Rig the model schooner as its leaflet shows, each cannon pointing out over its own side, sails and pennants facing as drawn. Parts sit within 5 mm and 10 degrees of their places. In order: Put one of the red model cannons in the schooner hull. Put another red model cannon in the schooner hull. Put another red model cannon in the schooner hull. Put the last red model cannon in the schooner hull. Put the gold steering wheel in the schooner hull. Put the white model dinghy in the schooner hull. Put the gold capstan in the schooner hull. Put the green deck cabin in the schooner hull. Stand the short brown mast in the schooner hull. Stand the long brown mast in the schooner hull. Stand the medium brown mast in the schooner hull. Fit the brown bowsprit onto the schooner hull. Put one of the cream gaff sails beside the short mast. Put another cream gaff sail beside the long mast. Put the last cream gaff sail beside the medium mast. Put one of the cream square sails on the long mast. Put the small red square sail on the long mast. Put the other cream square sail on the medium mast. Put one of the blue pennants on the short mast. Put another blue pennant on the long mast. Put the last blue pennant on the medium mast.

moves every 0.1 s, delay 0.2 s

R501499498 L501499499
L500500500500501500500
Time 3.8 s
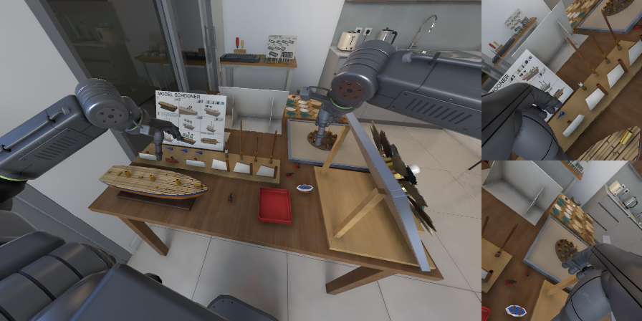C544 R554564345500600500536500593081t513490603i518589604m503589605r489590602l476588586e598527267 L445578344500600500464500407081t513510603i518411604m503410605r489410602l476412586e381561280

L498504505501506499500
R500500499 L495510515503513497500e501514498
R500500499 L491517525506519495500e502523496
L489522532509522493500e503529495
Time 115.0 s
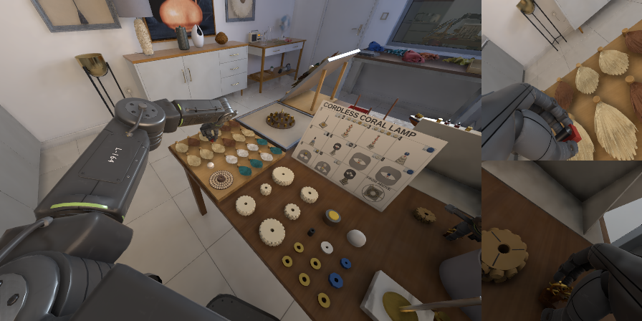C544 R677638302500600500591500541034t513516604i520562605m505562605r491534555l482533550e623560233 L466612404500600500578500438013t512475604i520450605m505450605r491464547l482465543e442548327

R499499499
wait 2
Rt500505500i500495500m500495500
hold
Rt500505500i500495500m500495500
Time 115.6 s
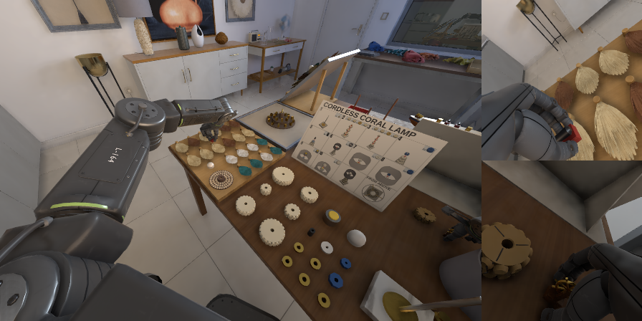C544 R677640302500600500591500541034t513516604i520562605m505562605r491534555l482533550e623561234 L466612404500600500578500438013t512475604i520450605m505450605r491464547l482465543e442548327

Rt500504500i500495500m500495500
Rt500504500i500495500m500495500
Rt500504500i500495500m500495500
Rt500504500i500494500m500495500
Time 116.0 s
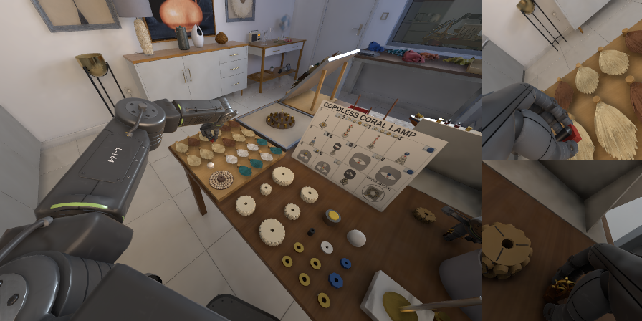C544 R677640302500600500591500541021t513522604i520555605m505555605r491534555l482533550e623561234 L466612404500600500578500438013t512475604i520450605m505450605r491464547l482465543e442548327

Rt500504500i500494500m500495500
Rt500499500i500498500
Rt500505499i499498499m500498499l500500499
Rt501511497i499497498m500497498r500500498l500500498
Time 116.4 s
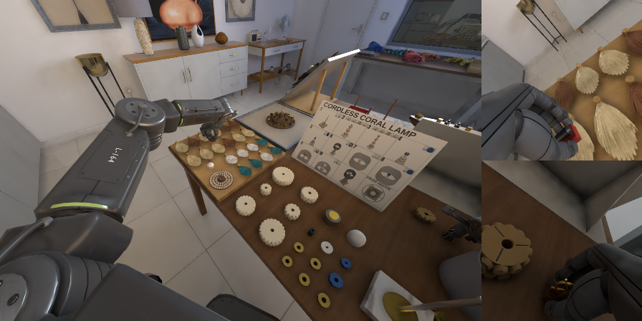C544 R677640302500600500591500541014t513524605i520550606m505550606r491534555l482533550e623561234 L466612404500600500578500438013t512475604i520450605m505450605r491464547l482465543e442548327

Rt501514496i499495498m500496497
Rt501512496r500500497l501500498
Rt501512496i499493498m499494497l501500498
Rt501511497m499494498r500500498
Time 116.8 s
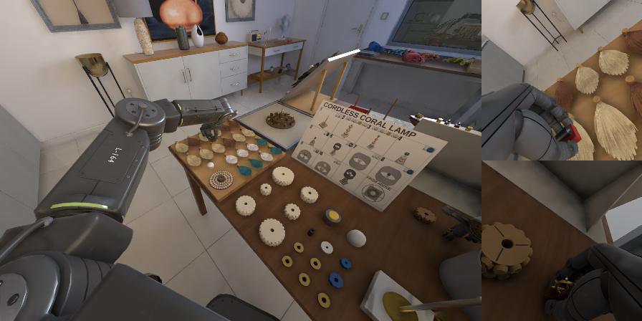C544 R677640302500600500591500541012t513526604i520550605m506550605r491534554l482533549e623561234 L466612404500600500578500438013t512475604i520450605m505450605r491464547l482465543e442548327

Rr500500498l500500498
hold
Rt501512497r500500498l500500498
hold
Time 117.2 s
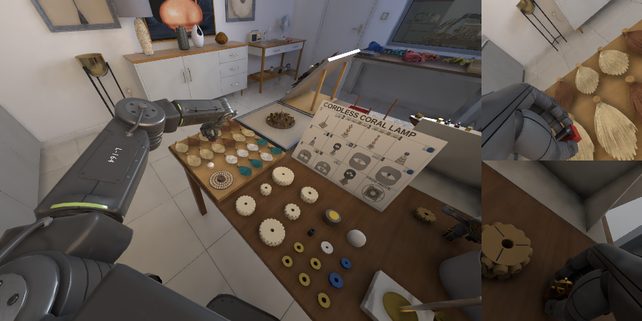C544 R677640302500600500591500541012t513526604i520550605m505550605r492534551l482533546e623561234 L466612404500600500578500438013t512475604i520450605m505450605r491464547l482465543e442548327

R499496499i499494498r500501498l500501498e499500502 L499497499e503499500
R499493499e499496502 L499493499e503495500
R499488499e499491502 L499488499e503490500
R499483499e499486502 L499483499e503486500
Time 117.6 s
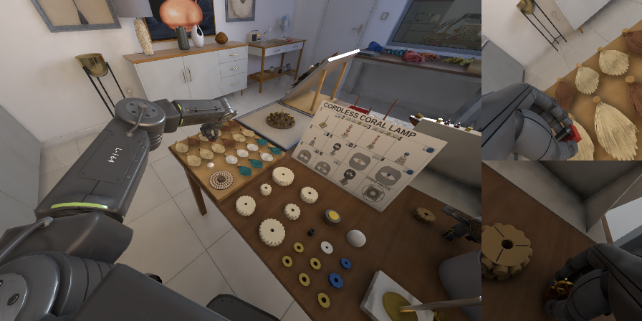C544 R677641302500600500591500541012t513526605i520550605m505550605r492534549l482533544e623561233 L466613404500600500578500438013t512475604i520450605m505450605r491464547l482465543e442549327

R499477499r500501499l500501499e499480502 L499478499e503481500
R499473499e499476502 L499474499e502477500
R498468499e500473501 L499469498e502473500
R498467499e500472501 L499468498e502473500
